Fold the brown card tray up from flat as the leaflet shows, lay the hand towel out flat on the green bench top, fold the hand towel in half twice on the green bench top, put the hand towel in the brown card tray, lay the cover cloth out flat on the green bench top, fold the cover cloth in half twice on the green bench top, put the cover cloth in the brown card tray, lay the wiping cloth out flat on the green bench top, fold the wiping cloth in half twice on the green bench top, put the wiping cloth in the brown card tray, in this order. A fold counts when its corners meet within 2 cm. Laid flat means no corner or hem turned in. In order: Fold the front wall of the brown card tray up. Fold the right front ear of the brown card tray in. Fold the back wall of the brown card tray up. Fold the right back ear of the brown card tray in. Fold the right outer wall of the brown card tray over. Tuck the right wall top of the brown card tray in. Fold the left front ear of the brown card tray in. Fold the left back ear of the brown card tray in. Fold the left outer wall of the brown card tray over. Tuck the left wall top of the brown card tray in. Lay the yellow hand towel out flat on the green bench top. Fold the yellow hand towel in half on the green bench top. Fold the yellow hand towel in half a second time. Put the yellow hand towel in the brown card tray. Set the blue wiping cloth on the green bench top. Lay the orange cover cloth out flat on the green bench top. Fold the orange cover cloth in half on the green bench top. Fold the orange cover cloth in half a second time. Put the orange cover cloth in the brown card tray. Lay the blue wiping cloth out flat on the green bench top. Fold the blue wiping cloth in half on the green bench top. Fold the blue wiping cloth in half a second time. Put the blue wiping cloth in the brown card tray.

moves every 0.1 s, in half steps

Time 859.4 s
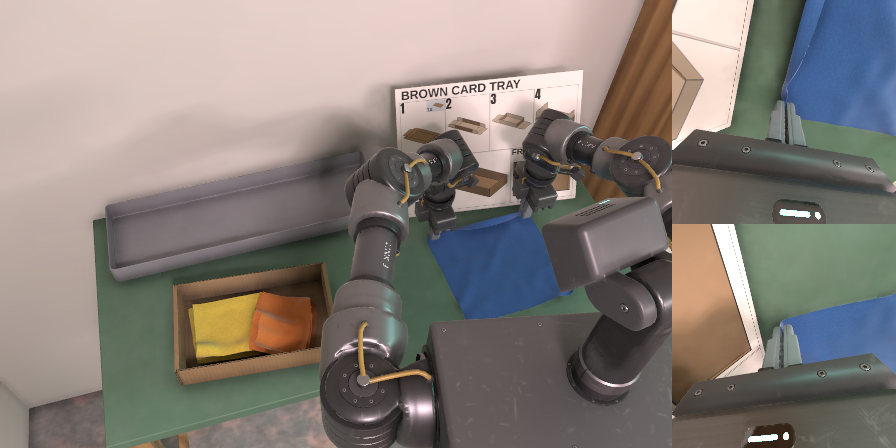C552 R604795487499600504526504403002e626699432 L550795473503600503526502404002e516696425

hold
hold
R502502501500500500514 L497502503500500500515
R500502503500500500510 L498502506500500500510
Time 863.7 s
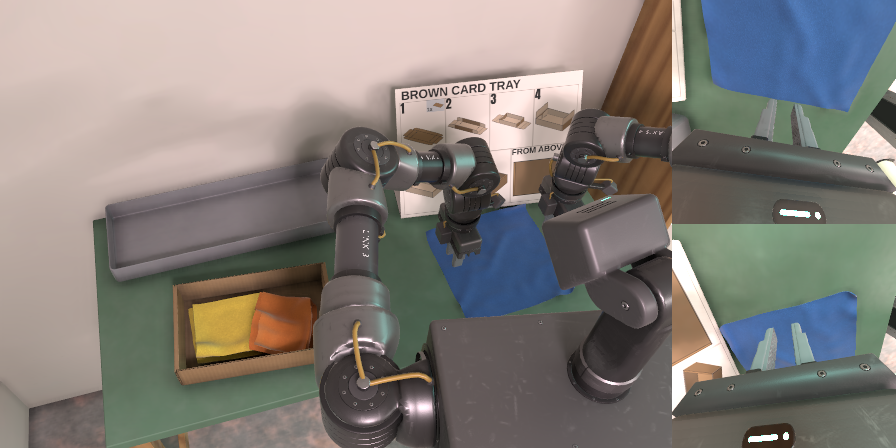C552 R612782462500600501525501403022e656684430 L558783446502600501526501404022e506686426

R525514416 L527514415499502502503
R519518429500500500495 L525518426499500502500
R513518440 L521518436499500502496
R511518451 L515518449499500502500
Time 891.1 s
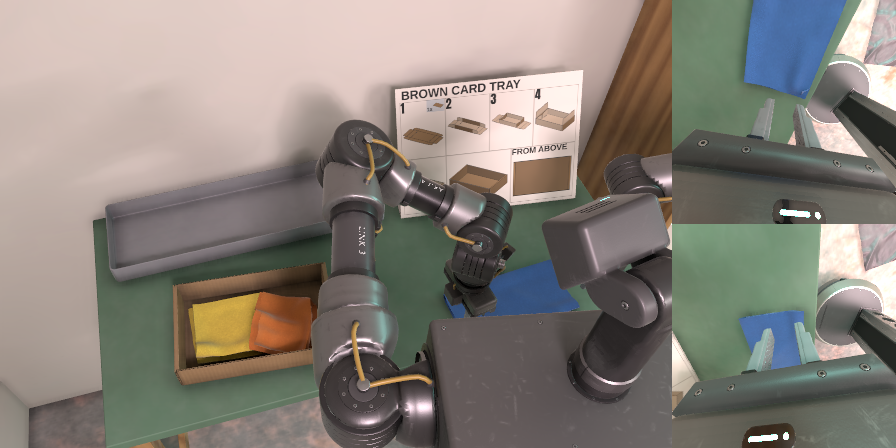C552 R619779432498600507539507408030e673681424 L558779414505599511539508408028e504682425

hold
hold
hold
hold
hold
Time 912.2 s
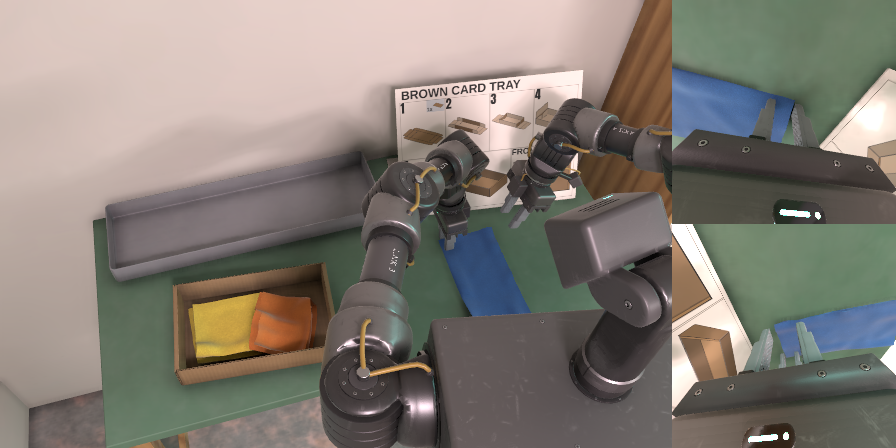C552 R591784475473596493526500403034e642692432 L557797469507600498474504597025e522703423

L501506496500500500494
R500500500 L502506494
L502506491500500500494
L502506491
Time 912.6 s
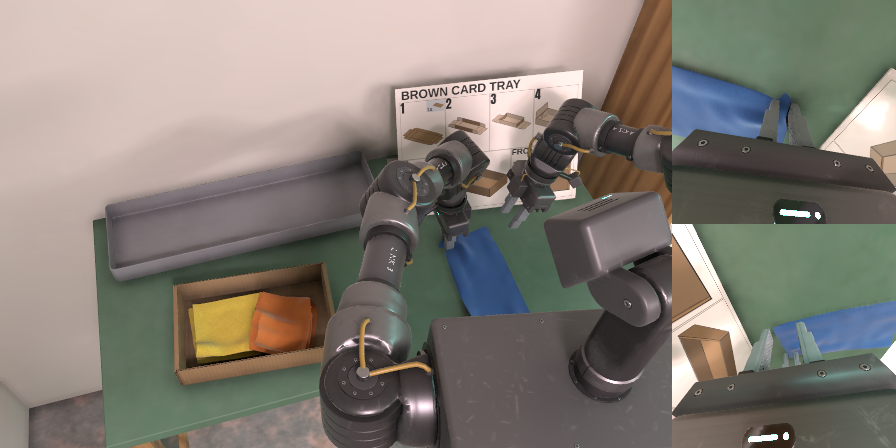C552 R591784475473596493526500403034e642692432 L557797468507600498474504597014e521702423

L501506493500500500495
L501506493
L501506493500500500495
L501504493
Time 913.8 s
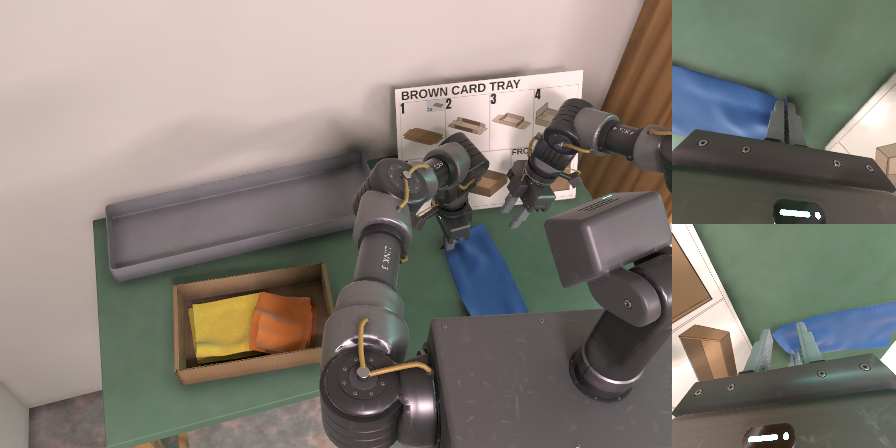C552 R590784475473596493526500403034e641692432 L558797467508600498474504597003e518702423

R482510500501500490500 L498504499502500494500
R476510500502500489504 L498502499504500493500
R472512499502500486500 L498502499505500491500
R470512498502500486500 L500502497505500488500
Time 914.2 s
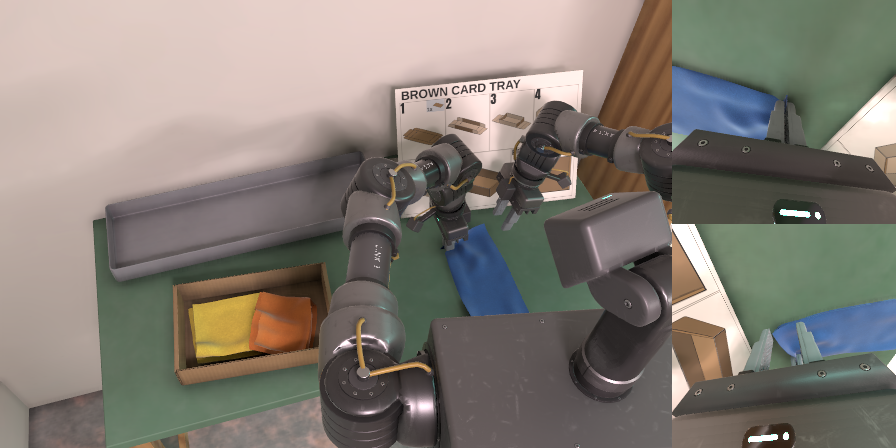C552 R586786475481598494526499403035e632693432 L558797466512599501474502597003e512702424

R470514498502500486500 L498502499505500488500
R474514499502500486500 L498502499505500491500
R477510499502500489500 L498500499504500493500
R483506501501500493500
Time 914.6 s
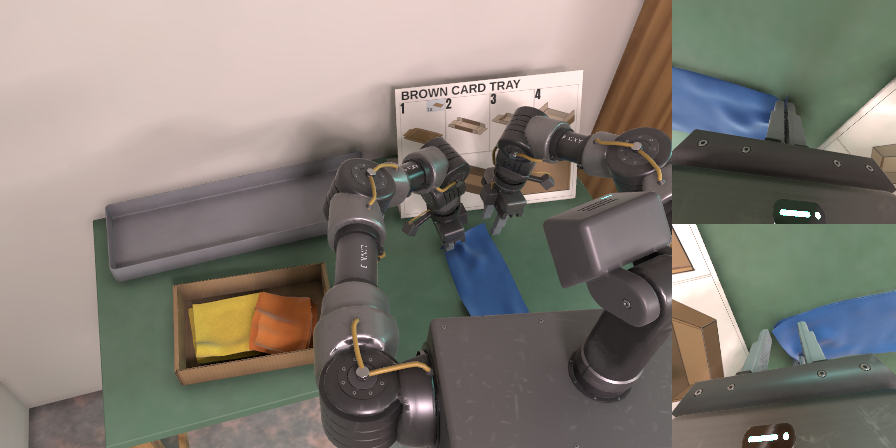C552 R581789475490599495526498403038e620695431 L558797466518598504474501597003e505702424

R490502502501500496500
R497500500501500498503 L503502500501500498500
hold
R502500501500500500500
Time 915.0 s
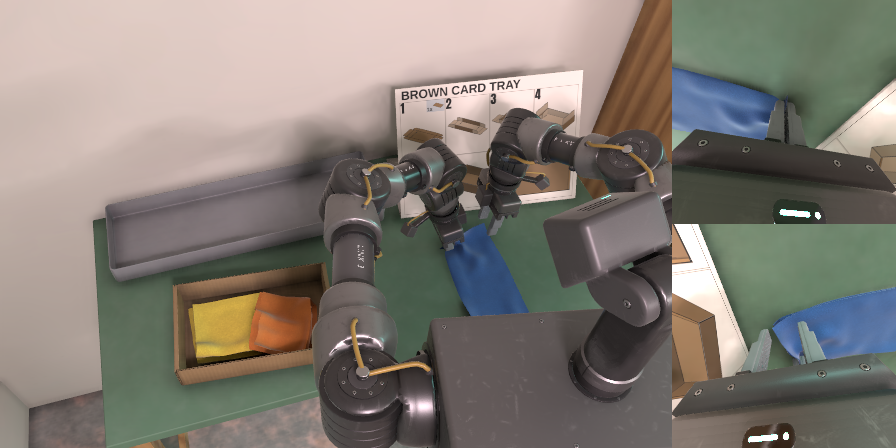C552 R579789475492600496525498403041e618695431 L558797466520598505474500597003e504703424

R500500500500500500495
hold
R500500500
L500502500
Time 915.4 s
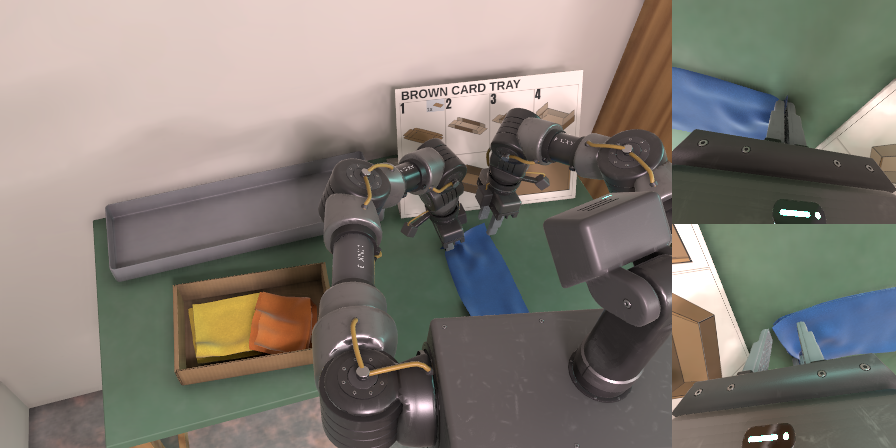C552 R579789475492600496525498403036e618695431 L558797466520598505474500597003e504703424

hold
hold
R495504503
R490508505498500499503 L500502500500500497500
R488514505 L500502500501500496500
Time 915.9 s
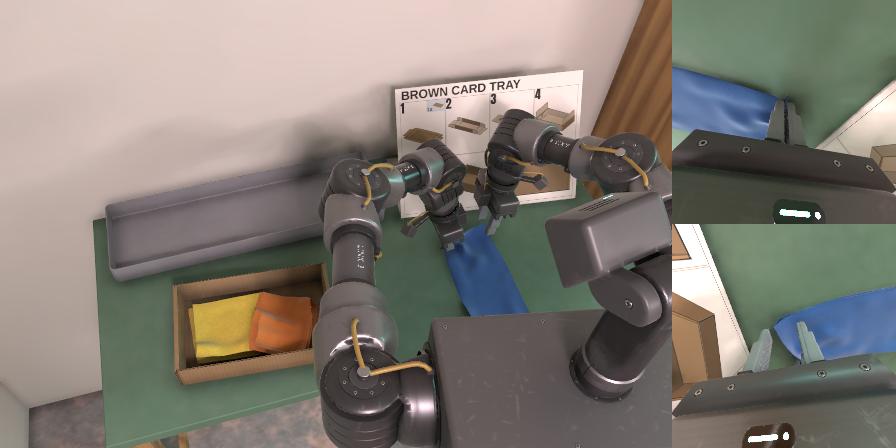C552 R578790475492600495525497403036e615696430 L558797466521598505474501597003e503703424

R486518507 L499504502502500494500
R489522506500500500496 L499504502501500496500
R493524505
R497526503
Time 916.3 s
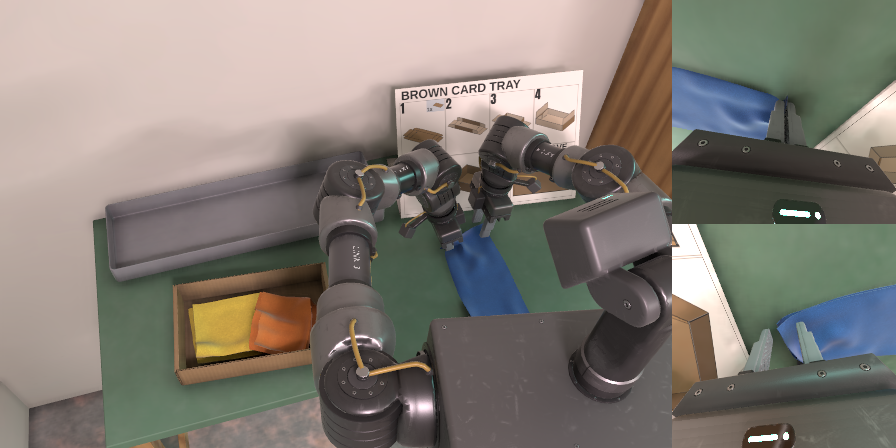C552 R576794476492600495525497403034e609700428 L558797466523597505474501597003e501703424

R499524502
R499518502
R500514500
R500510500
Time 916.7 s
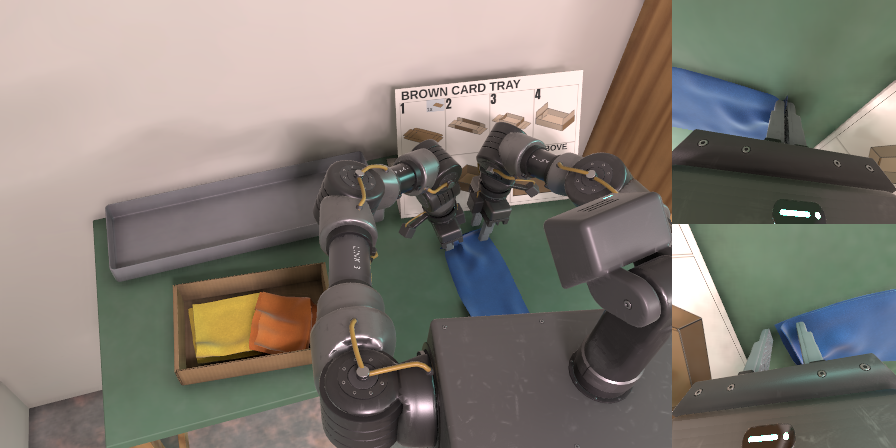C552 R576797476492600495525497403034e607704427 L558797466523597505474501597003e501703424

R500508500500500500495
R500508497
R500508494502500501490
R501508496
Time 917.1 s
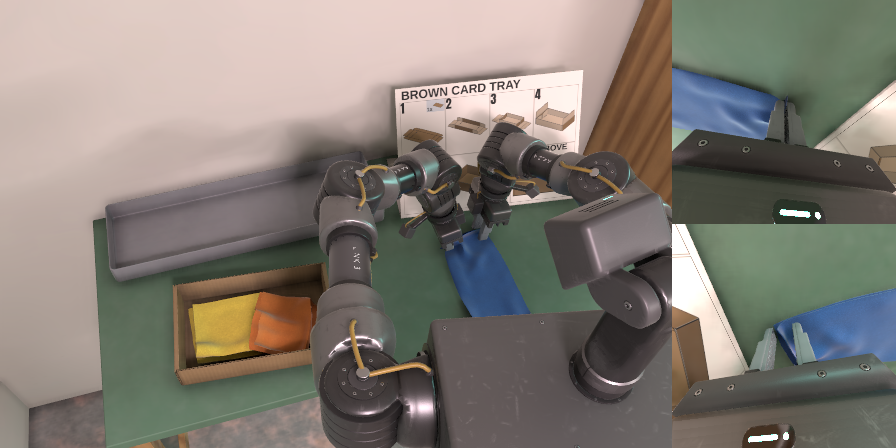C552 R576797476492600496525498403024e608703427 L558797466523597506474501597003e501703424

R502508494500500500495
R502508494
R502508494500500500495
R504508493
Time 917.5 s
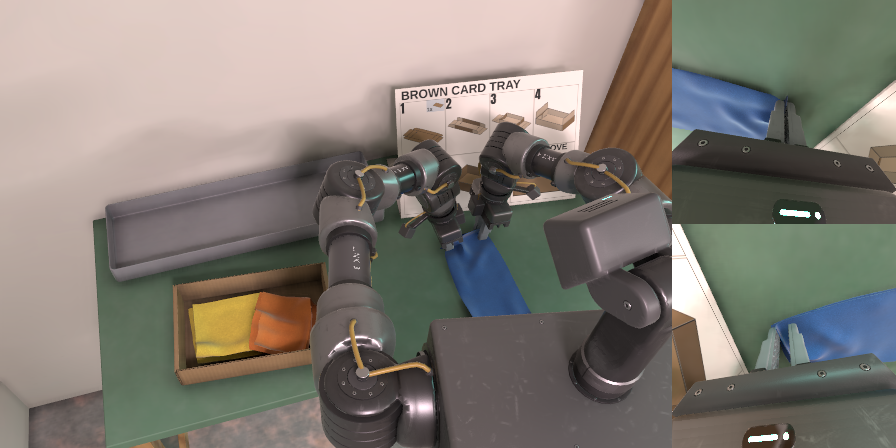C552 R577797475493600496525498403014e610702428 L558797466523597505474501597003e501703424

R502508494499500502496
R502508494
R502508494500500500495
R504510493500500500495
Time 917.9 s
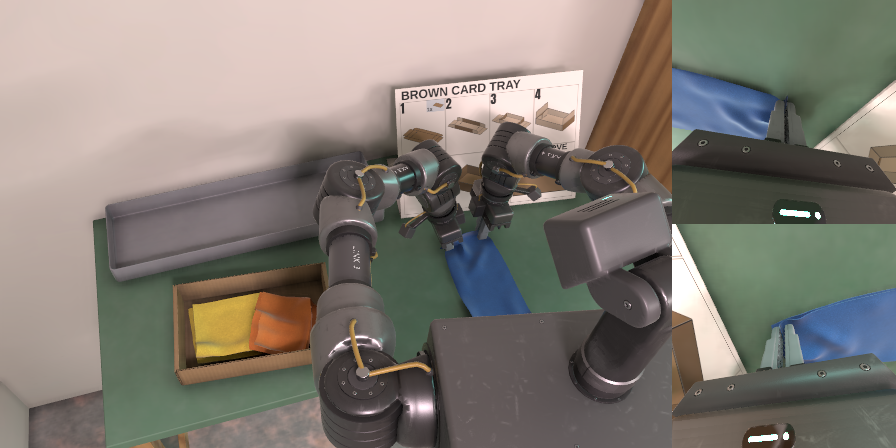C552 R577797474492600496526498403005e613702429 L558797466523597505474501597003e501703424

R507510492
R505510494
hold
R501510498498500499490
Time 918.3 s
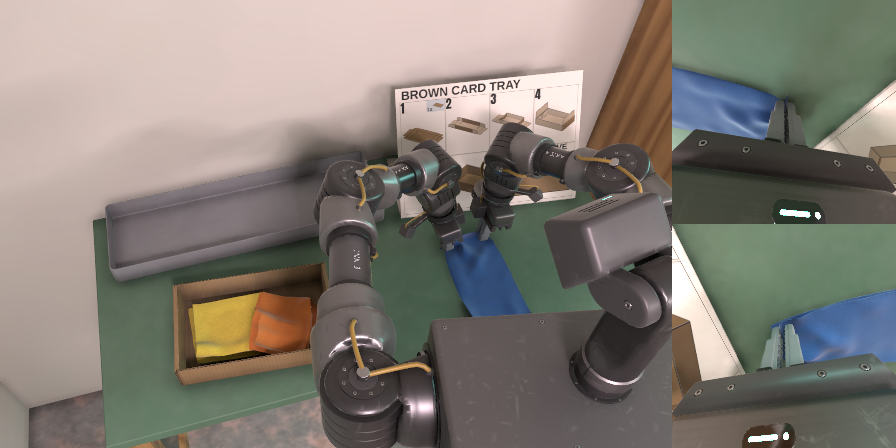C552 R577797473492600495526498403004e615701429 L558797466523597505474501597003e501703424

hold
hold
hold
hold
R504506501501500498500 L499504502501500496500
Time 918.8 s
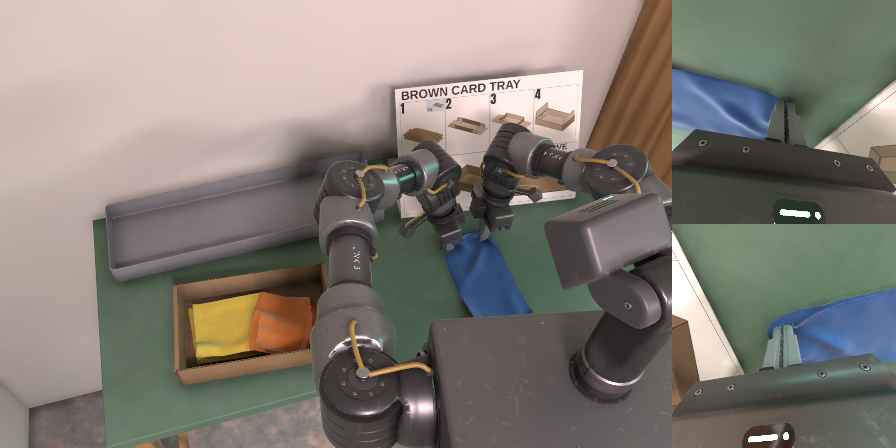C552 R577797473492600495526497403002e614701429 L558797466523597506474500597003e501703424

R505502504503500497500 L499504502502500494500
R505500507504500495500 L499504502501500493500
R504498511502500494500 L500504500501500493500
R502498513502500494500 L500504500502500491500
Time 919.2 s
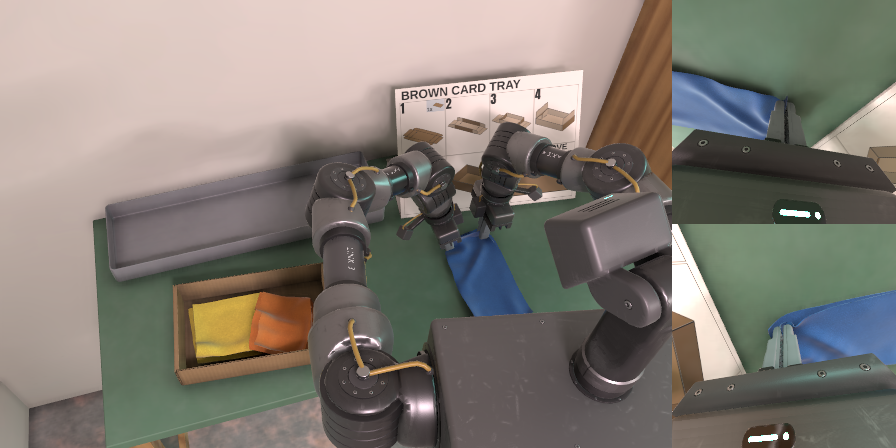C552 R578796474495600497526498403002e613701429 L558796466528596507474501597003e498704424

R501500514502500494514 L498504499504500493500
R499498513502500494508 L497502500501500493500
R499496510501500496520 L497502500501500493500
R499492507501500496500
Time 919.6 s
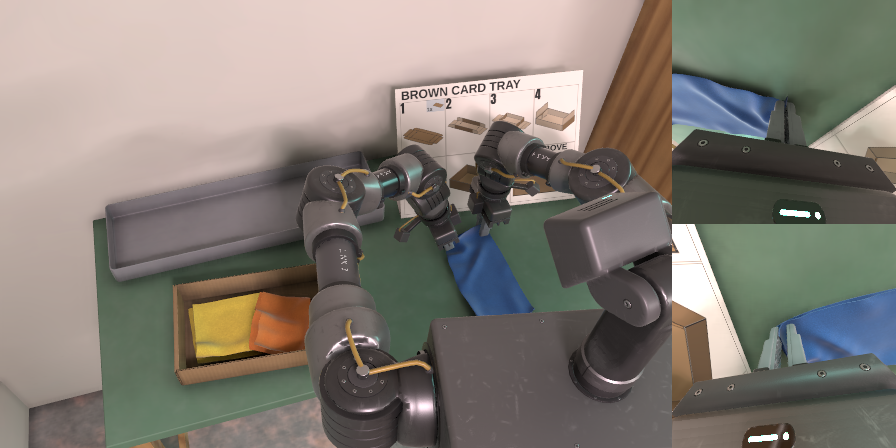C552 R578796476498600498525498403010e608702428 L558796466533594508474501597003e494705423

R499490504501500496523
R499484504500500494500
R497484503497500497500
R496488502
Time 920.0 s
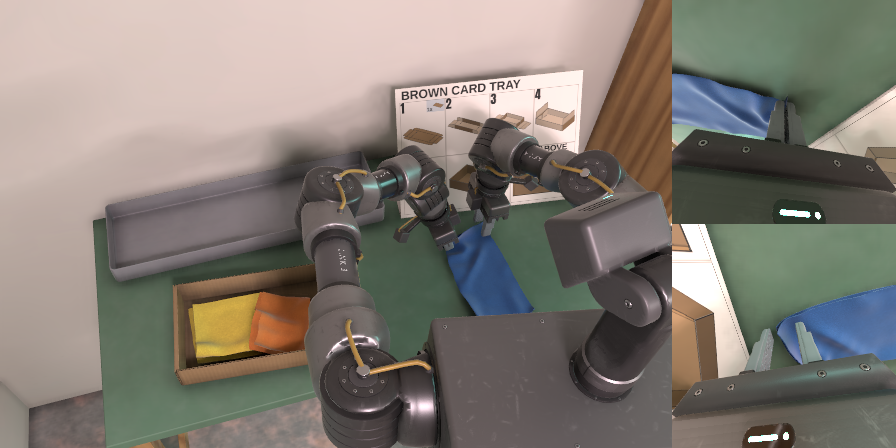C552 R577793477501600497525497403033e603701426 L558796466533594508474501597003e493705423

hold
hold
hold
hold
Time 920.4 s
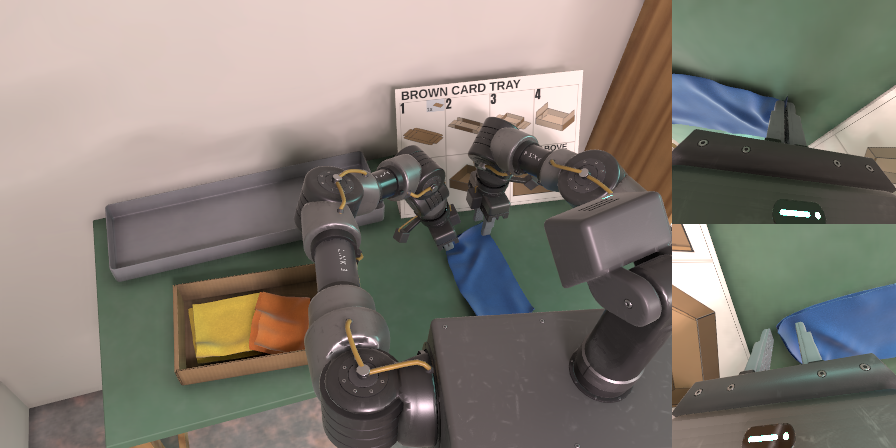C552 R577793477501600497525497403033e603701426 L558796466533594508474501597003e493705423

R496508499498500499505
R493514499
R490518499
R493518499500500500497
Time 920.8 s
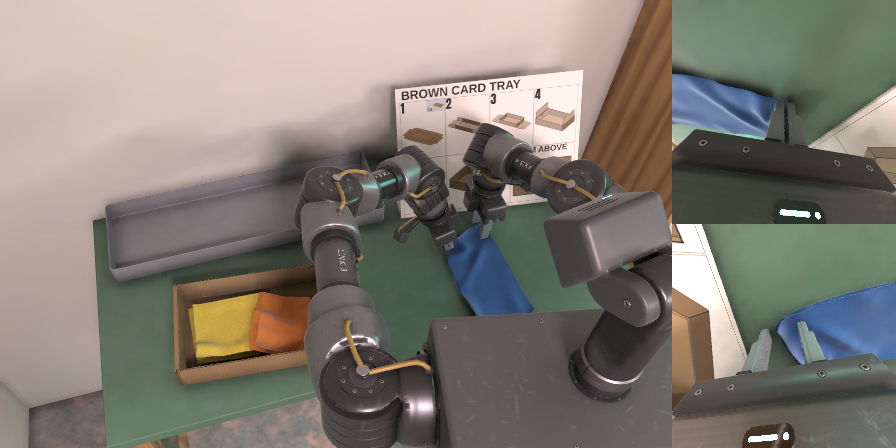C552 R576795477501600496525496403038e599704424 L558796466533594508474501597003e493705423

R498520499
R500518500
R500512500
R498508499500500500496
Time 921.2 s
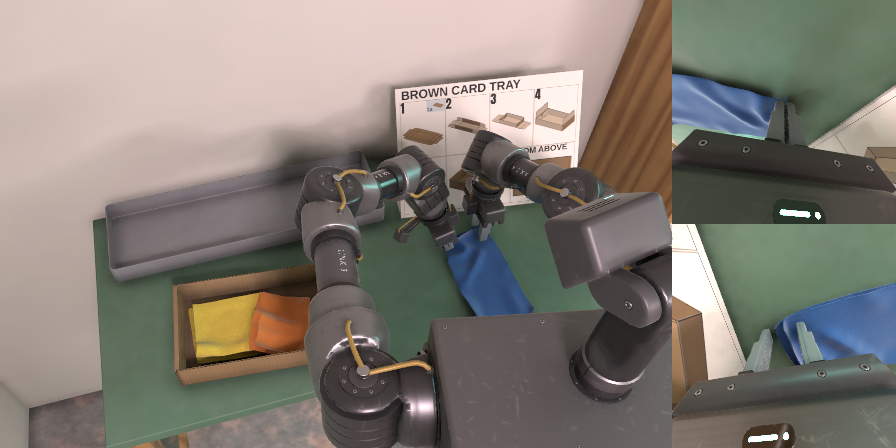C552 R576797476501600496525496403031e598707423 L558796466533594508474501597003e493705423

hold
R501508498497500500496
R501508496
R501508496500500500495
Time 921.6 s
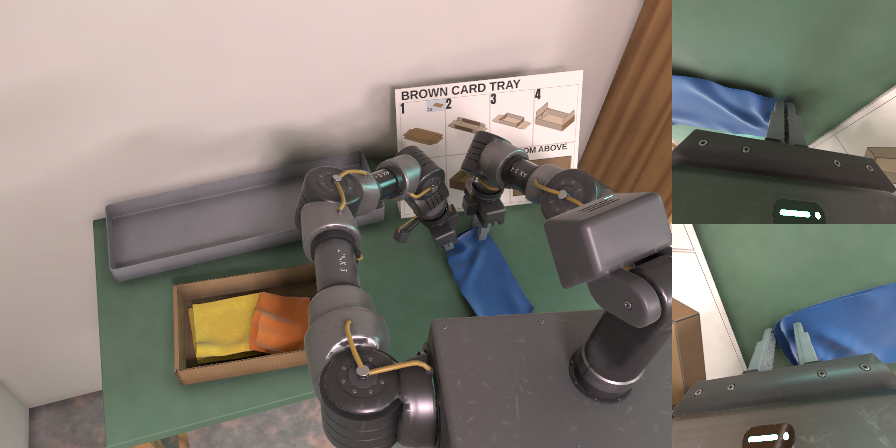C552 R576797476501600495525495403023e597707423 L558796466533594508474501597003e493705423

R502508494500500500500
R502508494500500500496 L500504500
R502508494
R502508494499500502496
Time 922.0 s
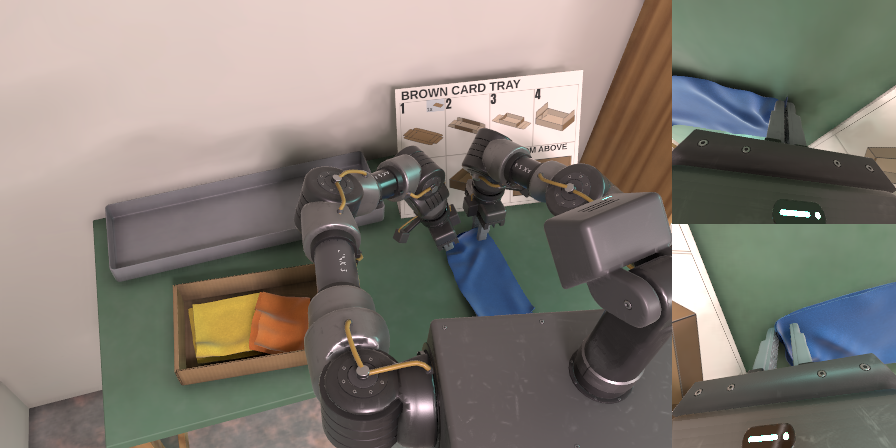C552 R576797475502600495525495403015e599706424 L558796466533594508474500597003e493705423

R502508494
R504508495500500500496
R502508494
R504508495500500500497
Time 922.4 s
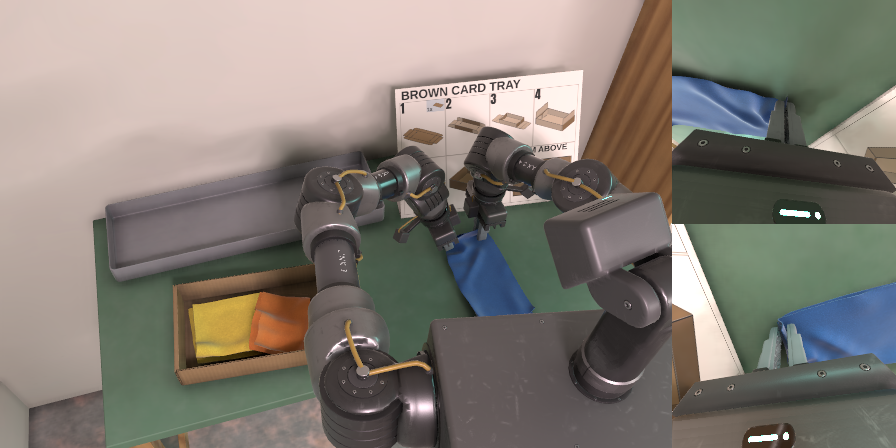C552 R576797474501600495525495403011e601705425 L558796466533594508474500597003e493705423

R502508494
R505508494
R504508493
hold
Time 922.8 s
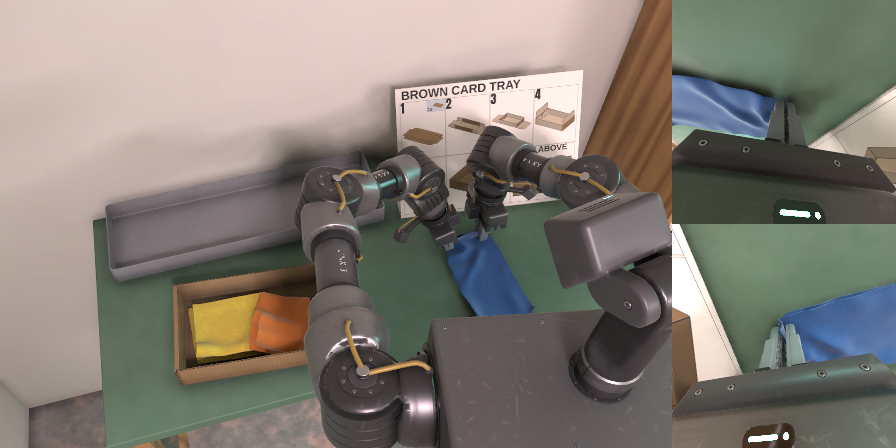C552 R577797473501600495525495403008e604704426 L558796466533594508474501597003e493705423

hold
hold
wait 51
R503506497
R503502497
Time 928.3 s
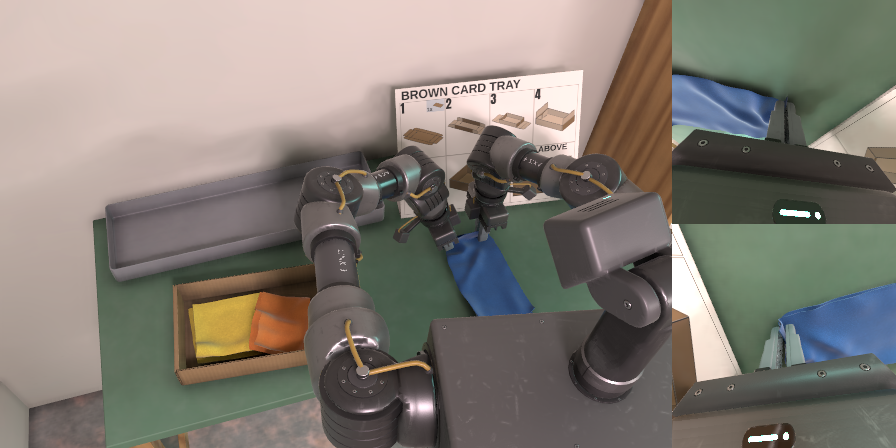C552 R577797473501600495526495403007e604703426 L558796466533594508474501597003e493705423

R503500497 L500502500
R501498498498500499495 L500500500
R500494500 L500496500
R497490500 L500492500
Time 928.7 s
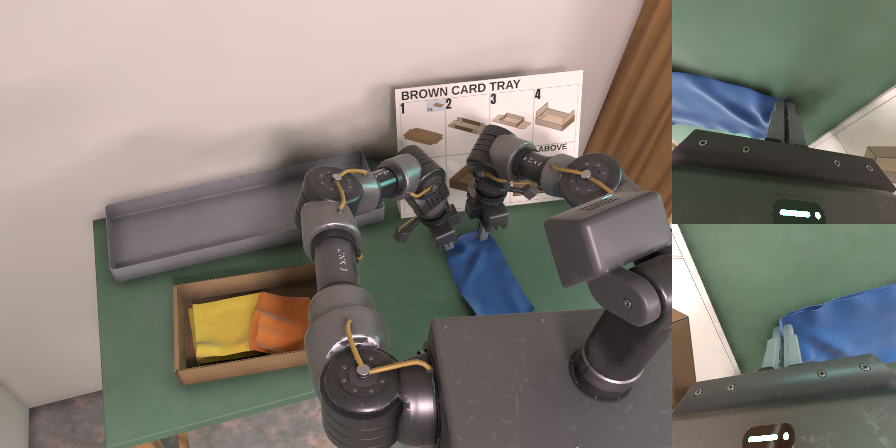C552 R577796473502600495526494403002e604703426 L558796466533594508474501597003e493705423

R500486500 L498488499
R500486500 L500488500
L500492500
hold
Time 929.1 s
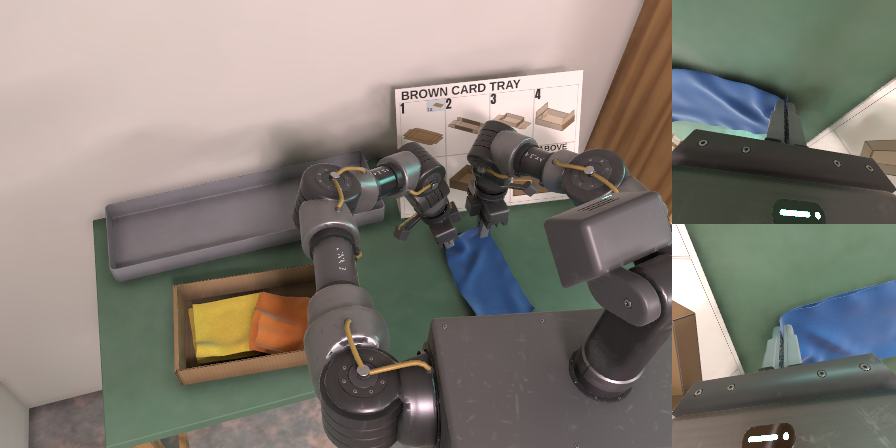C552 R577794473502600494525494403002e605701427 L558794466533594508474501597003e492704423

R500500500
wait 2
R503494497502500501500 L501494498
R504488495503500503500 L501488496
R504484495503500503500 L502482494497500500500
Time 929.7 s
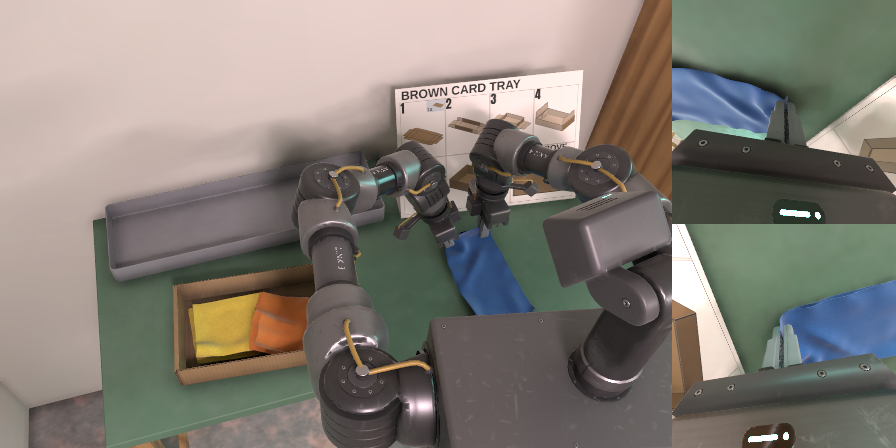C552 R577793472501600495525495403002e608699428 L558793466533594508474501597003e492703423

R504482493503500503500 L504482493
R504480490504500501500 L502480491
R505476488504500501500 L502478489499502502500
R509476484503500503500 L502476486
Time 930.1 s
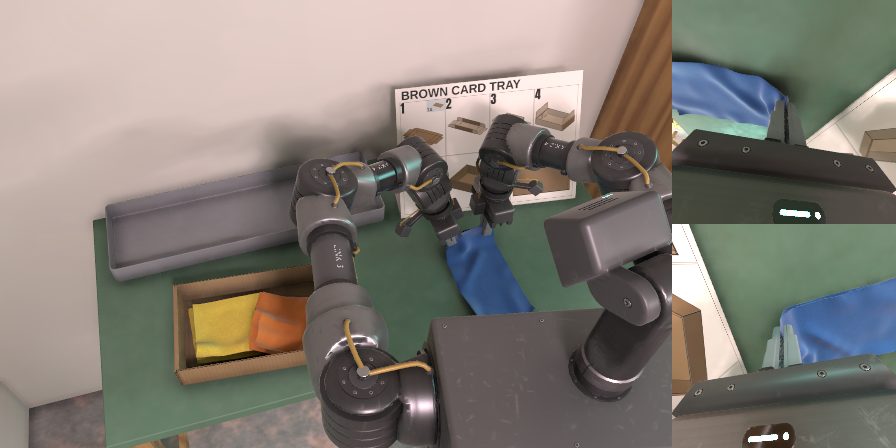C552 R578790471500600498526498403002e616695430 L558790465533594507474502597003e491701424

R510472482 L503474484500500503500e499474504
R511470478 L504472480
R513468476502500501500 L505468476502500504500
R514472472 L504468471
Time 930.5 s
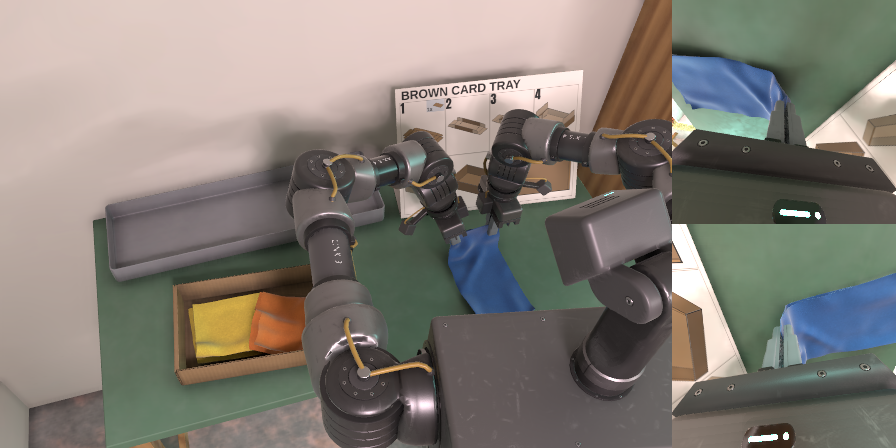C552 R580784466498600499526500403002e625690432 L559783461531595507474501597003e489696424

R515470471 L505468470499500504500
R516470469 L506470468499500504500
R518470470 L505470467499500504500
R518474470499500502500 L505474467
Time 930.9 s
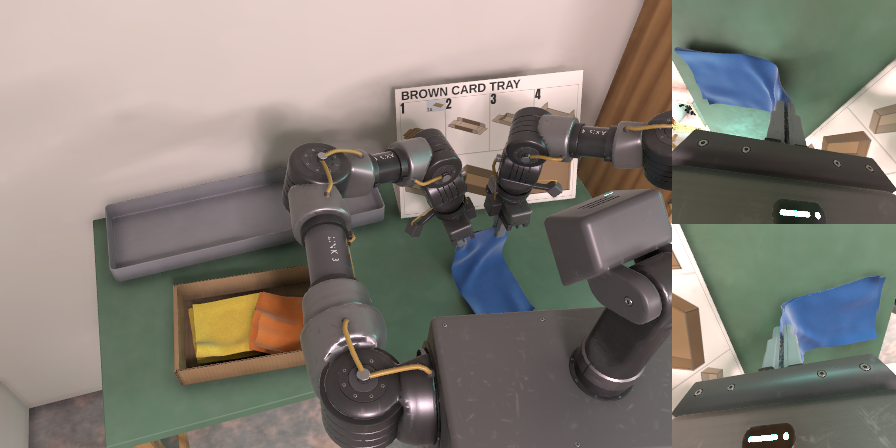C552 R582777460498600500526501403002e633686433 L561777455529595508474500597003e488692424

R515476471 L503476466499500504500
R515482471e523472498 L502482467
R516486472e515466498 L503488469499500504500
R515490473501500498500 L502494470499500504500
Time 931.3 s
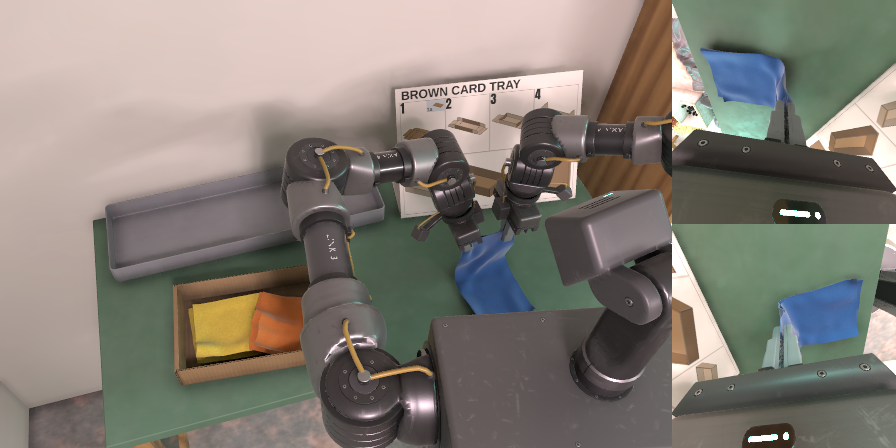C552 R583774455496600500526501403002e638681432 L563773449528596508474500597003e488690424

R515492476503500500500 L501496474502500504500
R514494481 L501496477
R513498482503500500500 L500498479502500504500
R512500484 L499500480
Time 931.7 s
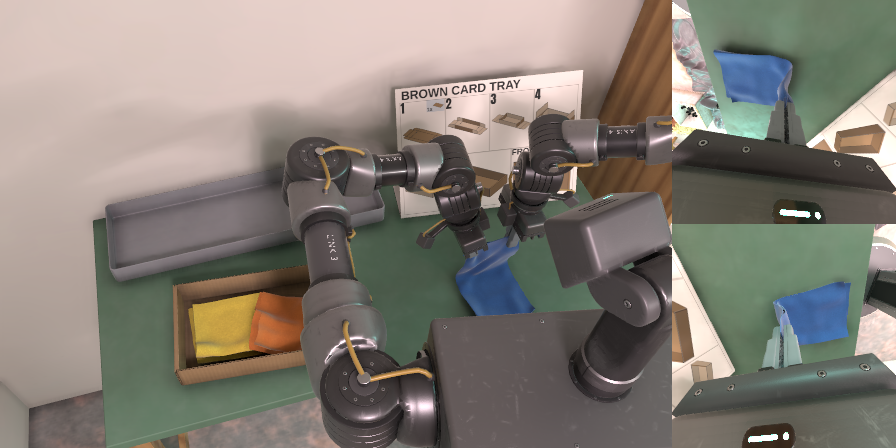C552 R585772450495600501526503404002e642680432 L565772444527596509474498596003e488689424

R511500488 L496500483502500504500e504490501
R509500492501502498500 L495500488
hold
hold
